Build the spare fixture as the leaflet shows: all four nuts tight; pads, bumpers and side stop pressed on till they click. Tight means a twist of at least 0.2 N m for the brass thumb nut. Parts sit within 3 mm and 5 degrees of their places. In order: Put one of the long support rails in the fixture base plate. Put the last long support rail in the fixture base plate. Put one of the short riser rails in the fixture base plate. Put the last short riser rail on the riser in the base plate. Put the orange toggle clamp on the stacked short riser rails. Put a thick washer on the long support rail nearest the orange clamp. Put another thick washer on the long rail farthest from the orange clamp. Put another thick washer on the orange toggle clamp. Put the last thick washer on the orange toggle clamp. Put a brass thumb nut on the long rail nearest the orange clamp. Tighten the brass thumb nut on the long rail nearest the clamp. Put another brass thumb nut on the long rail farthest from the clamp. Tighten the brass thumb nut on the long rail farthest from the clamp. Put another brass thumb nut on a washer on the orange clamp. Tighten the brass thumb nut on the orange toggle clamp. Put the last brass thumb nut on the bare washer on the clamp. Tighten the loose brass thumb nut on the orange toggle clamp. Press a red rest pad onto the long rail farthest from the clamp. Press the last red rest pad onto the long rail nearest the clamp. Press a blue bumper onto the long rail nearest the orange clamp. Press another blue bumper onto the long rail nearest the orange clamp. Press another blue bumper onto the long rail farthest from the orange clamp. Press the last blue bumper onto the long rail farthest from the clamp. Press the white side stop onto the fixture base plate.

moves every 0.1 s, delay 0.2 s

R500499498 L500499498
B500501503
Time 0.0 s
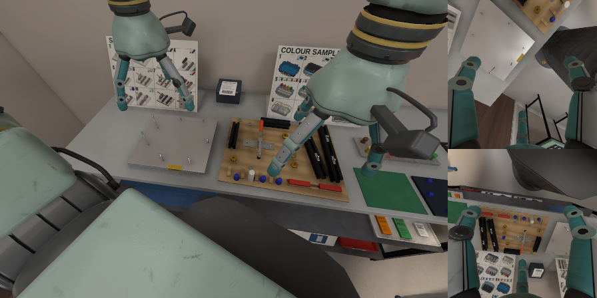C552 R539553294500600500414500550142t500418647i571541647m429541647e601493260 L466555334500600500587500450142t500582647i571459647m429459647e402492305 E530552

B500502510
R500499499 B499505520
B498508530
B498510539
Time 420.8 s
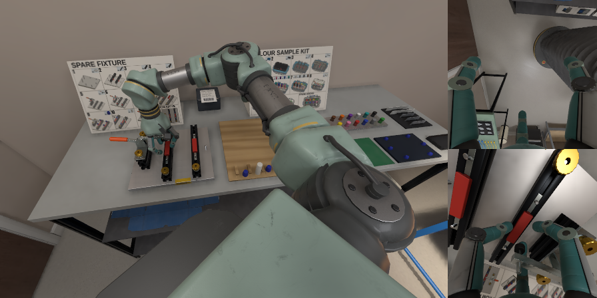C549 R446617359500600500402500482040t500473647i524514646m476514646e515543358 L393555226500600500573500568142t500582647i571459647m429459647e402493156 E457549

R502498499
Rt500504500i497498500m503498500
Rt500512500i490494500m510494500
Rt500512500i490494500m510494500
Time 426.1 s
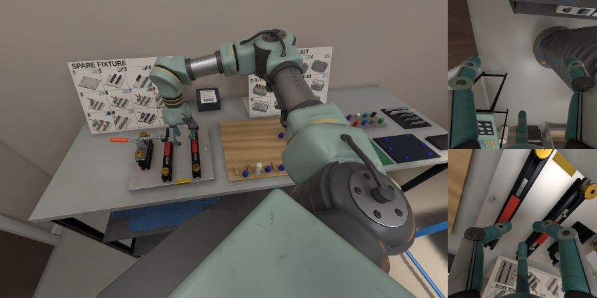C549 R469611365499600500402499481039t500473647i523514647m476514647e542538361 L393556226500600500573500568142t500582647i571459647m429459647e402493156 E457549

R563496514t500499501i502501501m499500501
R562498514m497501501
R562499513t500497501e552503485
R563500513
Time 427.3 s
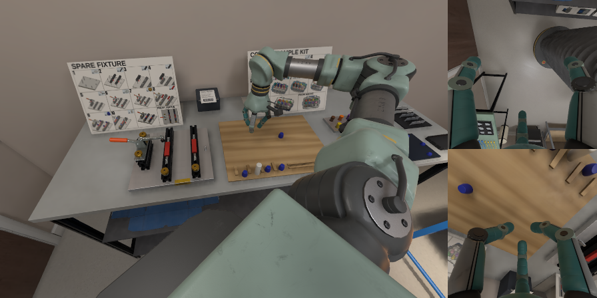C549 R537612381499600499402499481034t500475647i521512646m478512647e598549340 L393556226500600500573500568142t500582647i571459647m429459647e401493156 E457549

R552509511
R543509509
R535510508
R525510505501499499500e504507494
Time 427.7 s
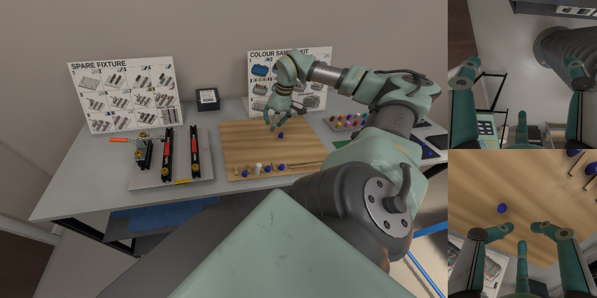C549 R558615385499600499402499481034t500475647i521512646m478512647e606554333 L393556226500600500573500568142t500582647i571459647m429459647e401493156 E457549

R516509503e503506496
R508506500
R503502499
hold
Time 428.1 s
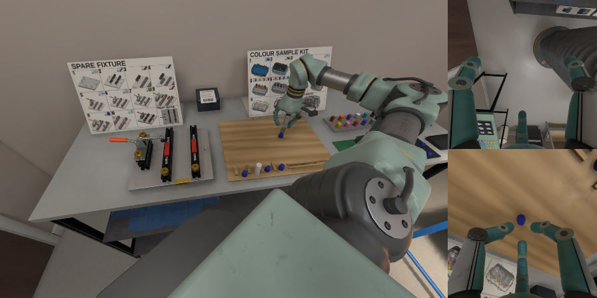C549 R566619388500600500402499480034t500475647i521512646m478512647e607556331 L393556226500600500573500568142t500582647i571459647m429459647e401493156 E457549

hold
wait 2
R499498498
R498498498
hold
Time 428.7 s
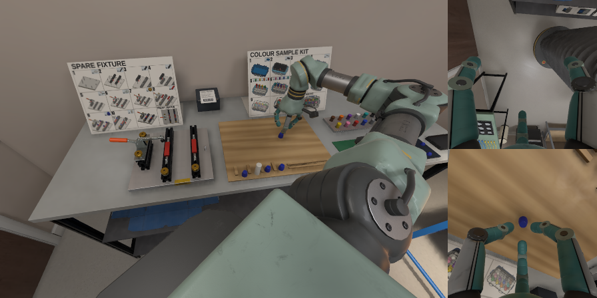C549 R567620388500600500402500480034t500475647i521512646m478512647e608556330 L393556226500600500573500568142t500582647i571459647m429459647e401493156 E457549

hold
hold
R500503499
R501509498
R501515498
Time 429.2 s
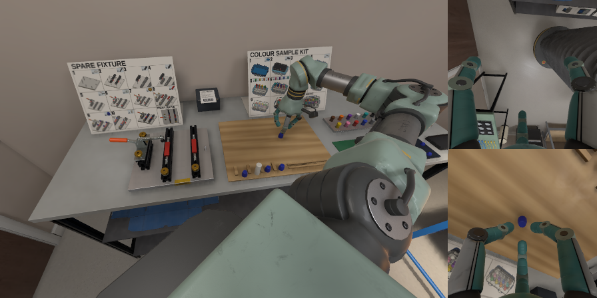C549 R566620388500600500402500480034t500475647i521512646m478512647e608556330 L393556226500600500573500568142t500582647i571459647m429459647e401493156 E457549

R501517498
R500516499
R500513498
R500508499
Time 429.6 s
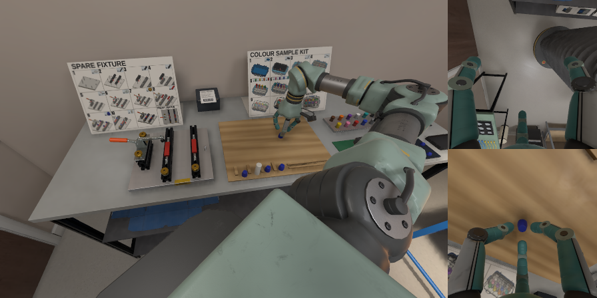C549 R567626388500600500402500480034t500475647i521512646m478512647e607556331 L393556226500600500573500568142t500582647i571459647m429459647e401493156 E457549

R500504498
hold
R500499499500500500500
hold
